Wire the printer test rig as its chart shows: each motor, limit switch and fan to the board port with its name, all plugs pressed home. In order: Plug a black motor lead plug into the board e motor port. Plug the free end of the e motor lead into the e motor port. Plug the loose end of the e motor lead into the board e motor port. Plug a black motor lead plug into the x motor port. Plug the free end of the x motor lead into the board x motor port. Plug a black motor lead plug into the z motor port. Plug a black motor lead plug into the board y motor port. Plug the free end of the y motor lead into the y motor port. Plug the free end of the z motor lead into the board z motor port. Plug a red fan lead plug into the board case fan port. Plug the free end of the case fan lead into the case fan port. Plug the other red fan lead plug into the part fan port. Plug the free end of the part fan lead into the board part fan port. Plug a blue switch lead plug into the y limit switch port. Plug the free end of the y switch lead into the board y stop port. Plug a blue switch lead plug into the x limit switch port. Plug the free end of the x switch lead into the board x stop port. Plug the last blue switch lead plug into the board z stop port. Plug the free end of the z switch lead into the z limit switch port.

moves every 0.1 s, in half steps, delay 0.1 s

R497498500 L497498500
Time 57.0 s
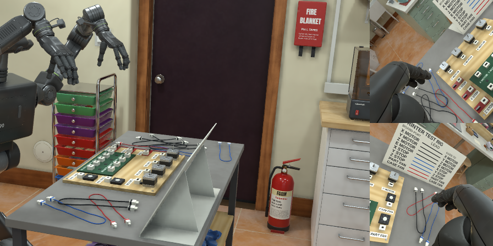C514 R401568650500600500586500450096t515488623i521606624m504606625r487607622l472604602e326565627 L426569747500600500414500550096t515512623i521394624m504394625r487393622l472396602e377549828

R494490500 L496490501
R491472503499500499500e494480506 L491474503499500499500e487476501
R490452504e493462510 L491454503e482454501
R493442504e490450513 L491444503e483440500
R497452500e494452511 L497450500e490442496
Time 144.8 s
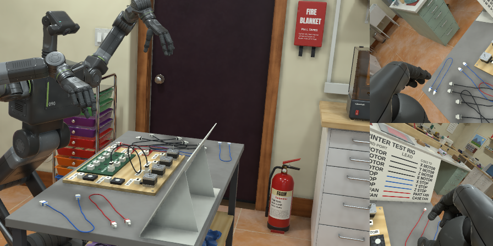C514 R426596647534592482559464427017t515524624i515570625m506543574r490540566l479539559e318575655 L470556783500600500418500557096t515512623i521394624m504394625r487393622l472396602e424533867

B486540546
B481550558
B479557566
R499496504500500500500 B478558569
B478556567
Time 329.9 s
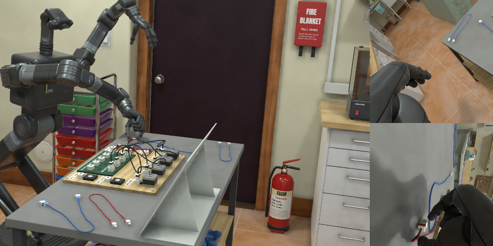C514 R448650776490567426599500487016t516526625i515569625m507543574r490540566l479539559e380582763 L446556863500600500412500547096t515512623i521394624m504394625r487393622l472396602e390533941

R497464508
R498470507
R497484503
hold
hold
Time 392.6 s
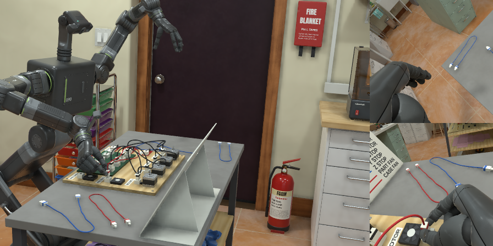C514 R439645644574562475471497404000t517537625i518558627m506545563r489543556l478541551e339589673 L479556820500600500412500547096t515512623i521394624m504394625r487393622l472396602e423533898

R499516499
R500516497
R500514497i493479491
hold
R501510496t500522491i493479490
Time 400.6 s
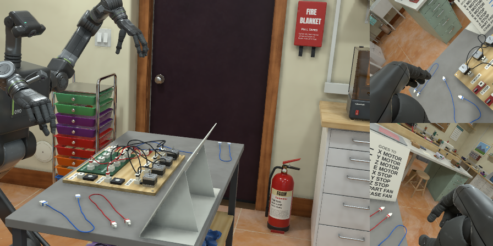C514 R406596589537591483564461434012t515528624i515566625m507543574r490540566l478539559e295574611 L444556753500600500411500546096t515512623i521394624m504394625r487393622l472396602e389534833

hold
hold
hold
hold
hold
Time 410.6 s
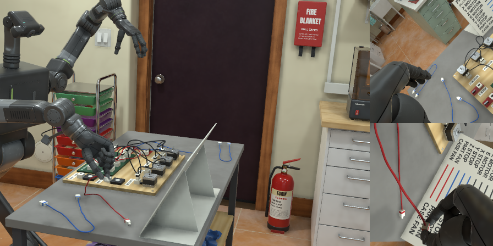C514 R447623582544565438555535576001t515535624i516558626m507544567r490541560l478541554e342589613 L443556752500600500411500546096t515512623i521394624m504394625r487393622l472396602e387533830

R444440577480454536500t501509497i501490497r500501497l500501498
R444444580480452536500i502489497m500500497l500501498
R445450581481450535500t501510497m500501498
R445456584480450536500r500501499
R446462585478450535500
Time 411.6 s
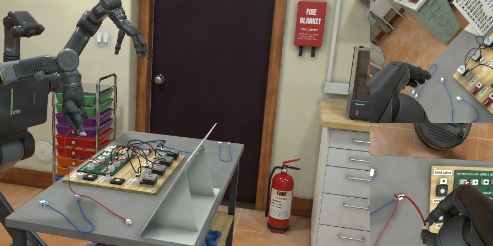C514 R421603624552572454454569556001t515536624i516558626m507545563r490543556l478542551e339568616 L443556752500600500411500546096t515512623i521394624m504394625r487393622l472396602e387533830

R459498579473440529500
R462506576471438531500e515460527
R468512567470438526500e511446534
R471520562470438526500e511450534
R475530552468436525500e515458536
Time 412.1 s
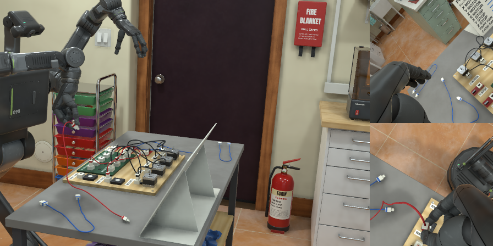C514 R412604643556575465421561504001t515536624i516558626m507545563r490543556l478542551e342559622 L443556752500600500411500546096t515512623i521394624m504394625r487393622l472396602e387533830

R482536542467436524500e516464534
R492546530467436521500e521482527
R500554520467436521500e525500517
R507564510467434518500e527512510
R513566502467436515500t502508498i501491497m500500499
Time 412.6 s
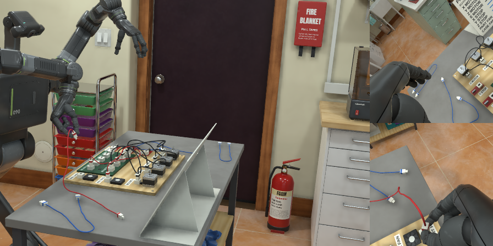C514 R410616652558577475426537444001t515536624i516558626m507545563r490543556l478542551e347553629 L443556752500600500411500546096t515512623i521394624m504394625r487393622l472396602e387534830

R516576493466436514500i501492497
R517578486467438512500i501491497e521540490
R516576485470444509500t501510497i501490497
R513568485476454507500
R509548492483468503500
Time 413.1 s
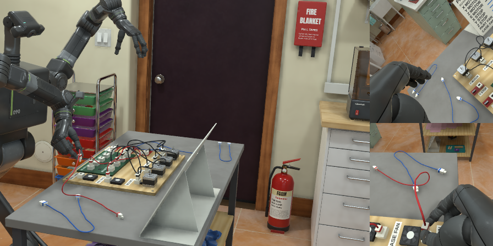C514 R415635650560578485465509407001t516536624i516558626m507545562r490543556l478542551e353560629 L443556752500600500411500546096t515512623i521394624m504394625r487393622l472396602e387533830

R501530496489480503500i502490496
R499512499494490500500t501508498i502492497
Rt501505498i501495498m500500501
Rt500504499i500496499m500499503r500499501l501499501
Rm500499504r500499502l501499502
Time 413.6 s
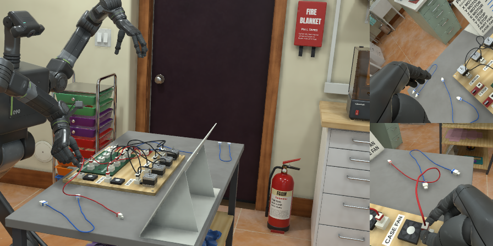C514 R416641650561578487477502403001t516535624i516558626m507545563r490543556l478542551e354564628 L443556752500600500411500546096t515512623i521394624m504394625r487393622l472396602e387533830

Rr500499503
Rm500500502l500500502
hold
R500500497
hold
hold
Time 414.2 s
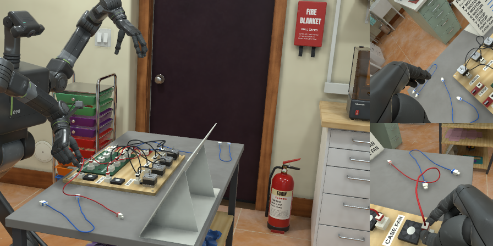C514 R416641649561578487477502403001t516535624i516559626m507544567r490542560l478541554e354564628 L443556752500600500411500546096t515512623i521394624m504394625r487393622l472396602e387533830

hold
R496502499497500500500
R494506497494502500500
R494510497
R497510497
R499510499
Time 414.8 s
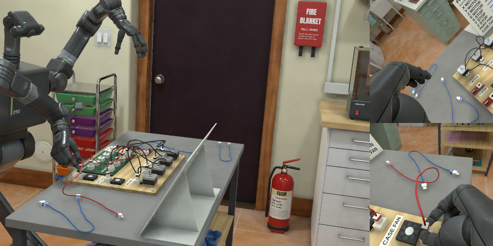C514 R415643649561578485476500403001t516535624i516559626m507544567r490542560l478541554e355564629 L443556752500600500411500546096t515512623i521394624m504394625r487393622l472396602e387533830

R499510499
hold
hold
Rt499505498i501494498r500499500
Rt499506498i501493498
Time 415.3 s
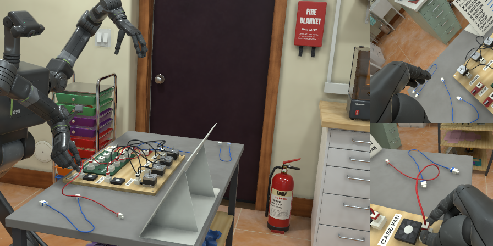C514 R415645649561578485476500403001t516535624i516559626m507544567r490542560l478541554e356566629 L443556752500600500411500546096t515512623i521394624m504394625r487393622l472396602e387533830

Rt499507498i501492497m500500499r500500499l500500499
R497502500496500501500t500512496i502487495r499501498
R497506503487500504500t501518494i503482493m500500498l500500498
R499508504484500504500t501519493m500500498r500501498l500501498
R500512503m500500497r500501498
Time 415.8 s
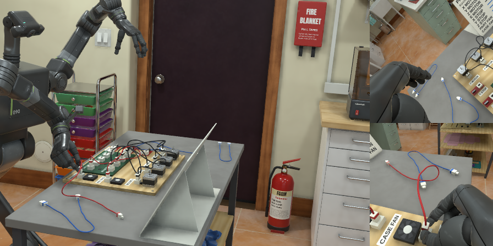C514 R415645649560578482476496403000t516536624i516557625m507544566r490542558l478541553e358566631 L443556752500600500411500546096t515512623i521394624m504394625r487393622l472396602e387533830

R500514500
R500518497t500517494i503482493
R500518497
hold
R499508499
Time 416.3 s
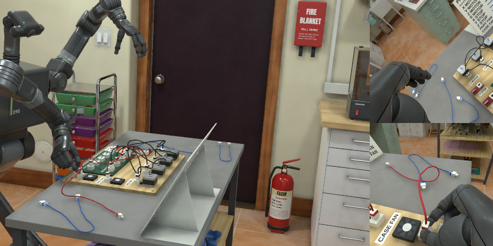C514 R415647649560577478476491403000t517537624i516558626m507544563r490543556l478542551e361567633 L443556753500600500411500546096t515512623i521394624m504394625r487393622l472396602e387533830

R497506497
R499502496
R497500497
R497498497
hold
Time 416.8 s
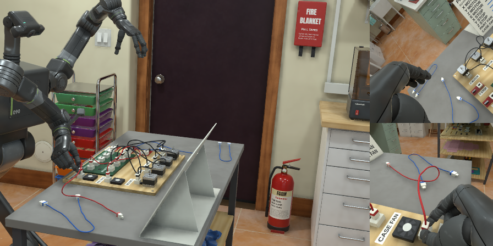C514 R415646649560577479476492403000t517536624i516557626m507544563r490543556l478542551e360567632 L443556753500600500411500546096t515512623i521394624m504394625r487393622l472396602e387533830

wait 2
Rt499509497i501491497
R497498497t500501500i500499500
Rt500499500i500501500
R496494499t500499500i500502500
R491482503504508499500t500499500i500502500
R486462508511516495500t500498500i500503500
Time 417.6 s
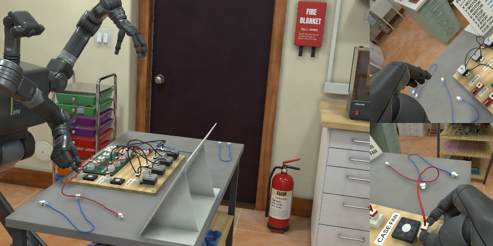C514 R415646649559578479476492403004t516533625i516559626m507544563r490543556l478542551e360567632 L443556752500600500411500546096t515512623i521394624m504394625r487393622l472396602e387533830

R476430515519528490500t499494500i499506500m500500503r500498503l501498502
R467402521524538488500t499495500m500499504r500499503l500499503e465452495
R464392526527544485500i499504500m499499508r500498507l501498505e460430508
R466388528530546485500l500499503e456424515
R468390525530546485500t499496500i500504500r500500504l500500502e450422520
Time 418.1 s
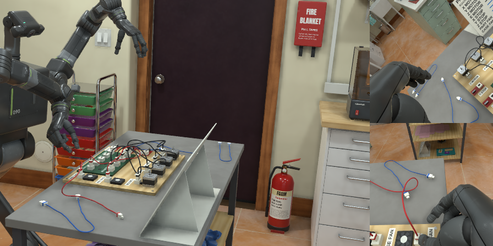C514 R408625654560576475449513415011t516528625i515565626m507543569r490541561l478540555e353557632 L443556752500600500411500546096t515512623i521394624m504394625r487393622l472396602e387533830

R473390521531548484500m500501503r500500502l500500502e445428518
R477394514534550481500m500500502r500500502e446446510
R482402507536552479500m500500502e451466498
R490408496537556478500m500500502l501500502
R499420484539556477500r500499501
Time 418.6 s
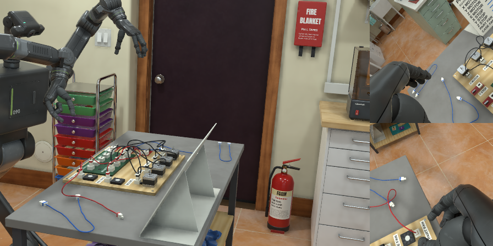C514 R402599658561574471424543451017t515524625i515569626m506543573r490541565l478540558e340542634 L443556753500600500411500546096t515512623i521394624m504394625r487393622l472396602e387533830

R510434473540556475500
R518446461540558475500
R526460452540558472500
R533476445539558471500
R539490437539556471500l500499500e483524471
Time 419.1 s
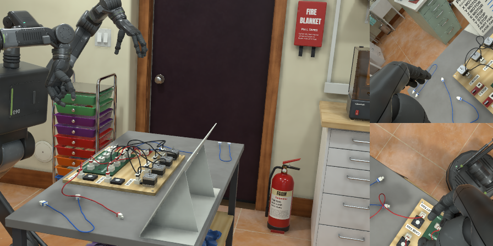C514 R407585649561571465427567511017t515524625i515569626m506544574r490540566l479540559e333543629 L443556752500600500411500546096t515512623i521394624m504394625r487393622l472396602e387533830

R544502430537554472500e485528470
R548512426536550471500e491542464
R551526426536548471500
R554536426536548471500
R556542423533546471500
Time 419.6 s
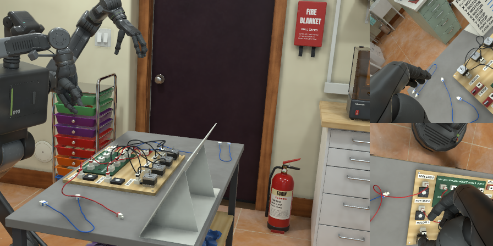C514 R419588631561569460461569561017t515524625i515569626m506544574r490540566l479539559e330552621 L443556752500600500411500546096t515512623i521394624m504394625r487393622l472396602e387534830

R556552426532542472500
R556560429529540472500
R556568429529540472500
R555574427529538472500
R552578430527536474500
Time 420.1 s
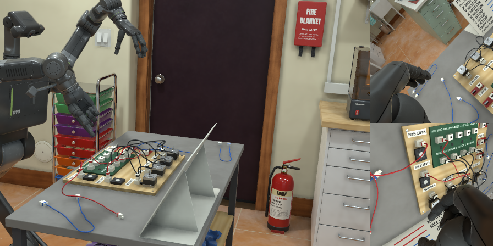C514 R433603612560566456504553585017t515524625i515569626m506544574r490540566l479539559e331565614 L443556752500600500411500546096t515512623i521394624m504394625r487393622l472396602e387533830

R552582433524534474500
R553588437524534474500
R552590441524534474500
R549592447524534474500
R546594450526532472500
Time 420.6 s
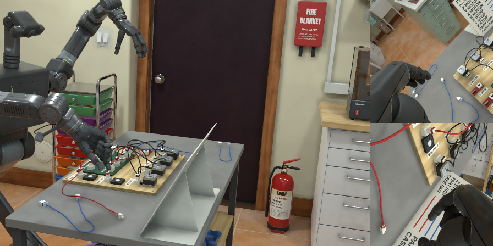C514 R447625595560564452541527587017t515524625i515569626m506544574r490540566l479539559e335581611 L443556752500600500411500546096t515512623i521394624m504394625r487393622l472396602e387533830

R539588460524530474500
R529580469522526476500
R517558483513520482500
R509536494507512487500
R504512501504506493500
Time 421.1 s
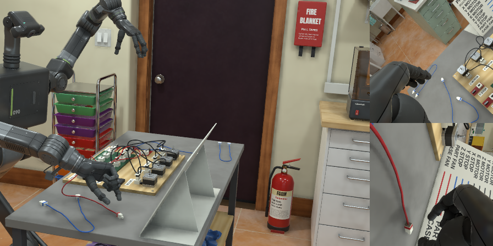C514 R454645585560562449563503578017t515524625i515569626m506544574r490540566l479539559e339599612 L443556752500600500411500546096t515512623i521394624m504394625r487393622l472396602e387533830

R500504503
hold
hold
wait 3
R499496504
hold
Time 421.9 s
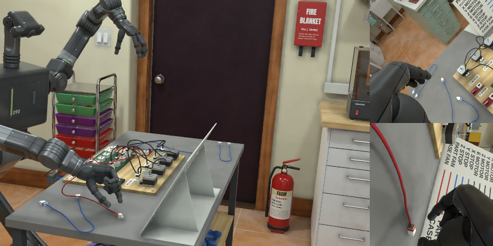C514 R455646585560561449564500577017t515524625i515569626m506544574r490540566l479539559e339601612 L443556752500600500411500546096t515512623i521394624m504394625r487393622l472396602e387533830

R497496503
hold
hold
hold
R507502496
R517508492
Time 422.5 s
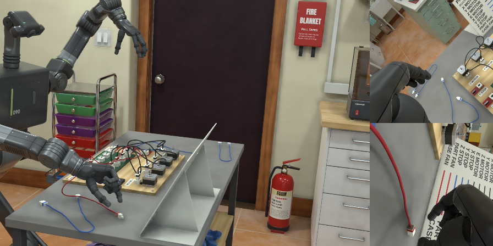C514 R455646586560561449564500577017t515524625i515569626m506544574r490540566l479539559e339601612 L443556752500600500411500546096t515512623i521394624m504394625r487393622l472396602e387533830

R523516489
R524518488
R517520492
R508520500
R503512506
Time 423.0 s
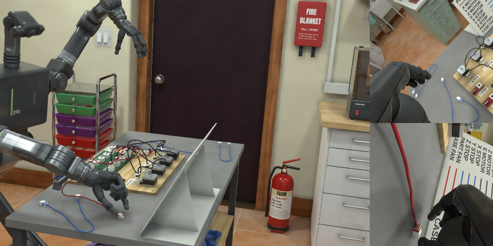C514 R460651583560562450564500577017t515524625i515569626m506544574r490540566l479539559e347605616 L444556752500600500411500546096t515512623i521394624m504394625r487393622l472396602e387533830

R503502506
R507496507
R510494510
R511492511
R508492509
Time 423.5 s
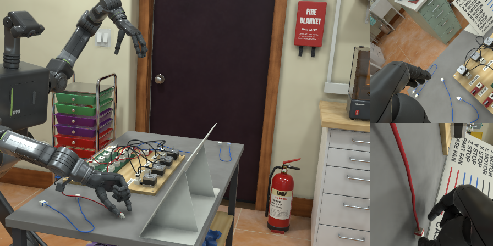C514 R462651585561561449564500577017t515524625i515569626m506544574r490540566l479539559e348606618 L443556752500600500411500546096t515512623i521394624m504394625r487393622l472396602e387533830

R507496510
R507496510
R503494506
R496488499
R483484497
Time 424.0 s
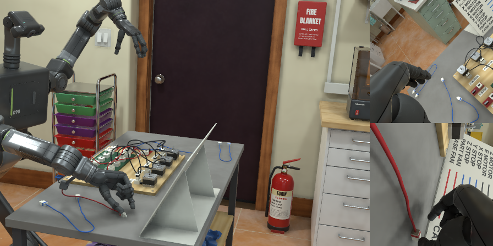C514 R464651587560562449564500577017t515524625i515569626m506544574r490540566l479539559e350606619 L443556752500600500411500546096t515512623i521394624m504394625r487393622l472396602e387533830

R473482501
R472484502
R476488501
hold
hold
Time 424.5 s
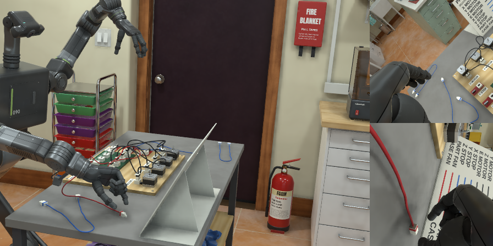C514 R459647586560561449564500577017t515524625i515569626m506544574r490540566l479539559e344603614 L443556752500600500411500546096t515512623i521394624m504394625r487393622l472396602e387533830

R500498503
hold
hold
hold
R501512496496498496500t501504500i500496500
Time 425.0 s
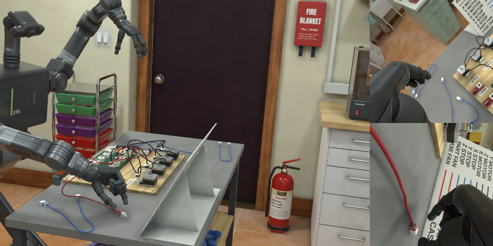C514 R459647587560561449564500577017t515524625i515569626m506544574r490540566l479539559e343602614 L443556752500600500411500546096t515512623i521394624m504394625r487393622l472396602e387533830

R507526490494496491500i500496499
R509534492494496491500t501508498i501492498m500500498r500501498l500501499
R503526494496496493500t500501500i500499500m500500501r500501500l500501500
R499512499496498496500t500503499i500496499m500500499
Rt499499501i499501501m500500501r500500501l500500501
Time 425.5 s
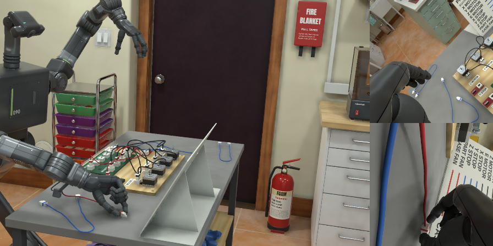C514 R460654585565556449562500579009t515530624i516564625m506543574r490541565l478540559e345609616 L444556752500600500411500546096t515512623i521394624m504394625r487393622l472396602e387533830

Rt500501500i500498500
R499498501t501505499i501495499m500500498r500500498l501500498
Rt500501500i500499500m500500501r500499500l501500500
Rt500503500i500497500
Rr500500501
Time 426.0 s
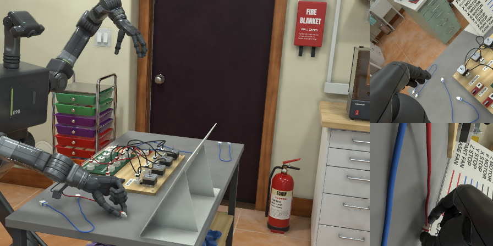C514 R460654585565556448562500579005t515532624i516561625m506543573r490540565l479539559e345610616 L443556752500600500411500546096t515512623i521394624m504394625r487393622l472396602e387533830

Rt500503501i500497501
Rt500503500i501496500
Rt500504500i501496500
Rt500505500i501494500
Rt500502499i500497499
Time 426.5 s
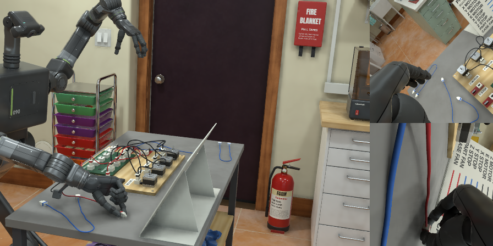C514 R460654585565556449562500579001t515535624i516558626m506543575r490540566l479539560e345610616 L443556752500600500411500546096t515512623i521394624m504394625r487393622l472396602e387533830

Rt501506498i501493497m500500498r500500498l500500498
Rt501507497m500500497r500500497
Rt500505499i500497499l500500497
R499498501t500504499m500500497r500500497
Rm500500497l500500498
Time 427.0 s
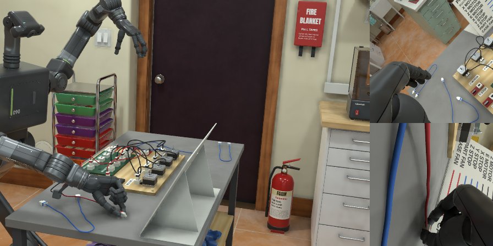C514 R460654585565556449562500579000t515536624i516557625m507544572r490540563l479540557e345610616 L443556752500600500411500546096t515512623i521394624m504394625r487393622l472396602e387533830

R499496501m500500497r500501498l500501498
R497488500
R496476499
R493456496
R492442497
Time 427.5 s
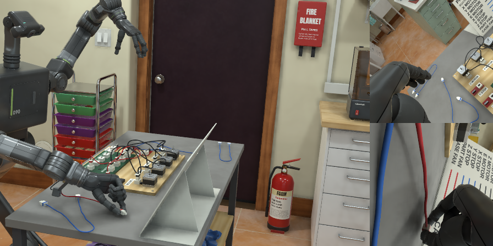C514 R460651585565556449562500579000t515536624i516557626m507544569r490541561l479541555e344609615 L443556752500600500411500546096t515512623i521394624m504394625r487393622l472396602e387533830

R492444497
R493458498
R494478497
R499490499
hold
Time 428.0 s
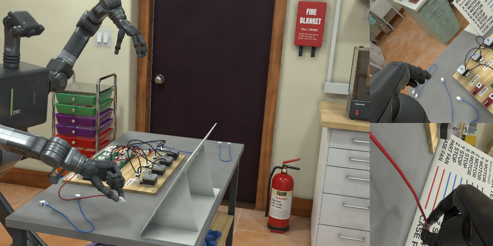C514 R459641584565556448562500579000t515536624i516557626m507544569r490541561l479541555e342603613 L443556752500600500411500546096t515512623i521394624m504394625r487393622l472396602e387533830

hold
hold
R490486504506504492500
R482474507514506483500
R467458515524508476500
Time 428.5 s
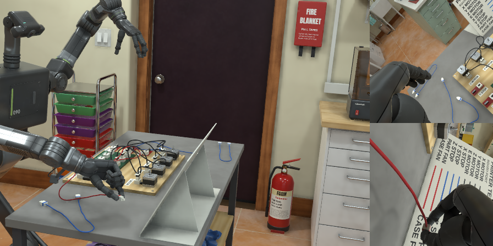C514 R458640584566555449563496578000t515536624i516557626m507544569r490541561l479541555e341603613 L444556752500600500411500546096t515512623i521394624m504394625r487393622l472396602e387533830

R454446522530508474500
R444438529536510474500t501504499i501495499m500500499r500501499
R437438536541512474500t501505498i501494498m500500498l500500499
R433442543547516477500t501506498i501493498r500501498
R431446547548518478500t501508497i501493497m500500497r499501498l500500498
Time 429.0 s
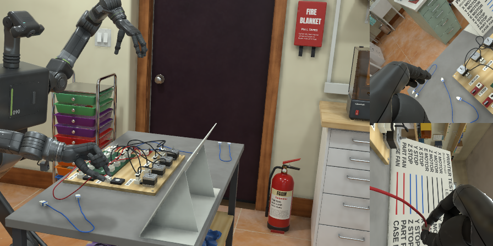C514 R446627591574553459565460564000t515535624i516556626m507544568r490542560l478541554e321603606 L443556752500600500411500546096t515512623i521394624m504394625r487393622l472396602e387533830

R433448551550518482500t501509497i501493497r499501497l500501498 L499498501
R431454555553518488500t501510497i501492497m500500497l500501498
R433458560552520494500m500501498r500501498l500501498
R437466564551518498500m500501498
R442474570548516504500
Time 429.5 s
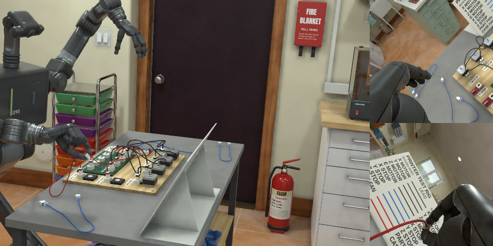C514 R429615605574560471567431527000t515536624i516557625m507544564r490543557l478542552e301593604 L443556752500600500411500546096t515512623i521394624m504394625r487393622l472396602e387533830

R449480571547514508500
R456484579545510512500
R463490583544506516500
R468496584541502519500
R472502586539498520500
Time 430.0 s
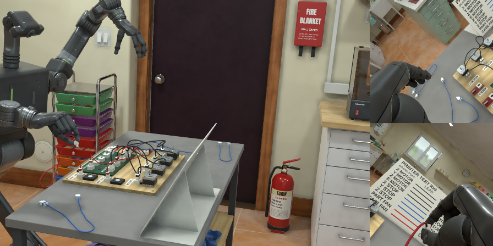C514 R416612625566574491574433492000t515536624i516557625m507545563r490543556l478542551e293584606 L443556752500600500411500546096t515512623i521394624m504394625r487393622l472396602e387533830

R480508586538494519500
R490512588536490520500t501507498i501492497m500500499r500500499
R500516589535488522500t502504499i501495498m499500500r500499500
R509522586534486520500m500500502r500499501l501499501
R518528585532486522500t501503499i500497499m500499503r500499503l501499502
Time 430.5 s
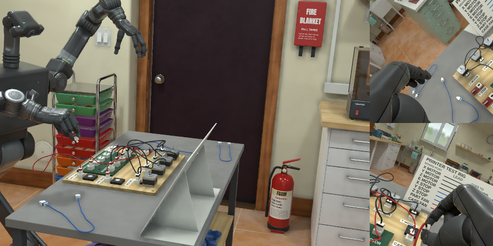C514 R413615648552583521585452479000t516536624i516557625m506545563r490543556l478542551e297579606 L443556752500600500411500546096t515512623i521394624m504394625r487393622l472396602e387533830

R526534581531488523500t500504499i500496499m500499503l501499503e576470507
R533538577526488524500i500497499m500499502e585472510
R536546571525490526500m500500502r500500501e587480513
R537554561522494526500i501496499e587490516
R533560551518496524500t501505499i501495499e586500520
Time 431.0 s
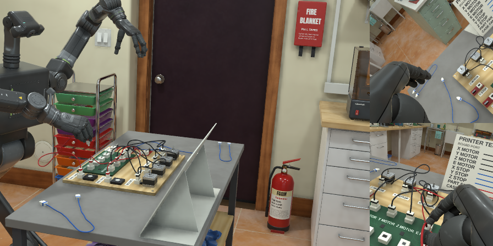C514 R419626669531583546595477479000t515536624i516557625m507544567r490542559l479541554e316573608 L443556752500600500411500546096t515512623i521394624m504394625r487393622l472396602e387533830

R528556537512498521500t501504499m500500499e570502518
R519550526508500517500t501505498e554502515
R510538513504500513500t501504499r500500499l500500499
R504522507i500496499
R501510501500500503500m500500501r500499500l500500501
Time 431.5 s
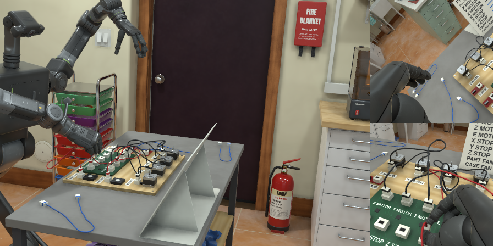C514 R425638677517583554598494479000t515535624i516557625m507544566r490542559l479541554e333573612 L443556752500600500411500546096t515512623i521394624m504394625r487393622l472396602e387533830

Ri500497499
hold
hold
hold
hold
